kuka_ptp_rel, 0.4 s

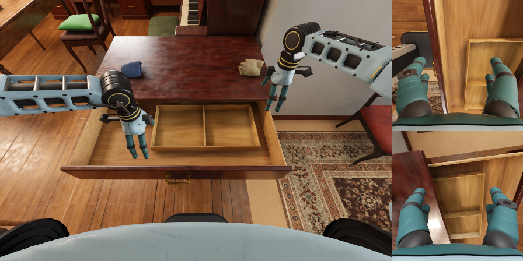R joints 93 42 -103 69 96 -80 -147, 573 -290 240, -1 0 -100, -99 11 1, 112, tips 18 -66 131, 19 66 131, -19 66 131, -19 -66 131. L joints 100 53 -114 121 -93 73 67, 397 179 218, 0 -1 -100, 100 -1 0, 112, tips 19 66 131, 19 -66 131, -19 -66 131, -19 65 131. Torso joints 692. Base. Head 0 58. Camera 123 0 706, 53 0 -85, 0 -100 0

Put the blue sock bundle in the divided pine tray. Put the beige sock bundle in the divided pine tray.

R: PTP_REL {A1 -0.30, A2 -0.70, A3 0.37, A4 -1.31, A5 0.07, A6 -0.16, A7 -0.39}
L: PTP_REL {A1 0.34, A2 -0.06, A3 0.38, A4 -17.25, A5 5.60, A6 0.70, A7 -18.02}
